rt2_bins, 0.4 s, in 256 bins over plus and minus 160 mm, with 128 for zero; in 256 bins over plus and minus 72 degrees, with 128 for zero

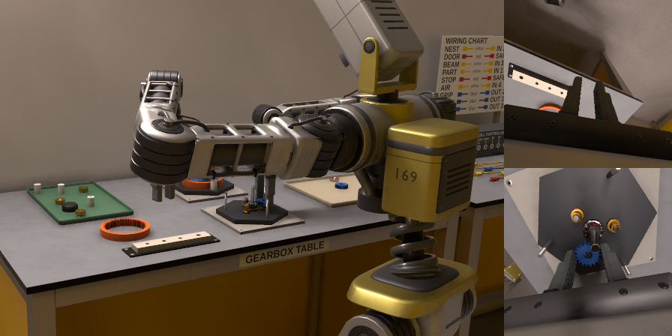R 430 -97 901, -1 0 -100, 95 -30 -1, 38. L 320 330 1021, 0 0 -100, 4 100 0, 20. Base. Camera -666 1165 1409, 65 -72 -25, -73 -68 4

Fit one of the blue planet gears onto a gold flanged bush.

0 128 128 122 128 128 128 190 128 128 128 128 128 128 209 128 128 128
